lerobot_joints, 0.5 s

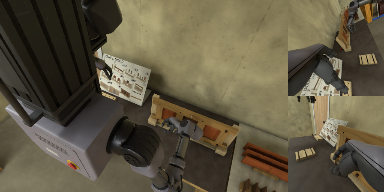R joints -1 20 107 68 -76 -22, 421 -197 162, -19 49 -85, 79 59 16, 13, tips 15 27 124, 22 66 126, 5 44 74, -11 40 66, -27 38 60. L joints 22 41 107 -107 96 143, 440 260 374, 0 1 -100, -50 87 1, 96, tips 15 12 123, 26 -105 124, 5 -106 125, -16 -106 122, -40 -102 103. Torso joints 730. Base. Camera -195 -339 1141, 60 29 -74, 45 -89 2
{"right_j1.pos": -1.4, "right_j2.pos": 20.4, "right_j3.pos": 106.8, "right_j4.pos": 67.8, "right_j5.pos": -76.0, "right_j6.pos": -22.2, "right_grip.pos": 14, "right_thumb_x.pos": 14.9, "right_thumb_y.pos": 26.7, "right_thumb_z.pos": 124.5, "right_index_x.pos": 22.1, "right_index_y.pos": 65.8, "right_index_z.pos": 125.6, "right_middle_x.pos": 5.0, "right_middle_y.pos": 43.6, "right_middle_z.pos": 74.4, "right_ring_x.pos": -11.3, "right_ring_y.pos": 40.0, "right_ring_z.pos": 65.9, "right_little_x.pos": -27.0, "right_little_y.pos": 37.6, "right_little_z.pos": 59.9, "left_j1.pos": 21.5, "left_j2.pos": 40.9, "left_j3.pos": 107.1, "left_j4.pos": -107.0, "left_j5.pos": 96.2, "left_j6.pos": 142.7, "left_grip.pos": 100, "left_thumb_x.pos": 15.0, "left_thumb_y.pos": 12.0, "left_thumb_z.pos": 123.1, "left_index_x.pos": 25.9, "left_index_y.pos": -105.4, "left_index_z.pos": 124.4, "left_middle_x.pos": 5.0, "left_middle_y.pos": -106.2, "left_middle_z.pos": 125.3, "left_ring_x.pos": -16.1, "left_ring_y.pos": -106.3, "left_ring_z.pos": 121.7, "left_little_x.pos": -39.7, "left_little_y.pos": -102.0, "left_little_z.pos": 103.2, "t1.pos": 730.0, "forward.pos": 0.0, "left.pos": 0.0, "turn_left.pos": 0.0}

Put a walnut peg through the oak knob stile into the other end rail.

{"right_j1.pos": -1.1, "right_j2.pos": 18.7, "right_j3.pos": 107.0, "right_j4.pos": 67.0, "right_j5.pos": -77.3, "right_j6.pos": -27.1, "right_grip.pos": 14, "right_thumb_x.pos": 14.7, "right_thumb_y.pos": 27.4, "right_thumb_z.pos": 124.4, "right_index_x.pos": 22.3, "right_index_y.pos": 65.6, "right_index_z.pos": 125.6, "right_middle_x.pos": 5.0, "right_middle_y.pos": 43.7, "right_middle_z.pos": 73.7, "right_ring_x.pos": -11.5, "right_ring_y.pos": 40.0, "right_ring_z.pos": 65.4, "right_little_x.pos": -27.3, "right_little_y.pos": 37.5, "right_little_z.pos": 59.1, "left_j1.pos": 21.5, "left_j2.pos": 41.0, "left_j3.pos": 107.1, "left_j4.pos": -107.0, "left_j5.pos": 96.2, "left_j6.pos": 142.6, "left_grip.pos": 100, "left_thumb_x.pos": 15.0, "left_thumb_y.pos": 11.9, "left_thumb_z.pos": 123.1, "left_index_x.pos": 25.9, "left_index_y.pos": -105.4, "left_index_z.pos": 124.4, "left_middle_x.pos": 5.0, "left_middle_y.pos": -106.2, "left_middle_z.pos": 125.3, "left_ring_x.pos": -16.1, "left_ring_y.pos": -106.3, "left_ring_z.pos": 121.7, "left_little_x.pos": -39.7, "left_little_y.pos": -102.0, "left_little_z.pos": 103.2, "t1.pos": 730.0, "forward.pos": 0.1, "left.pos": 0.0, "turn_left.pos": 0.0}
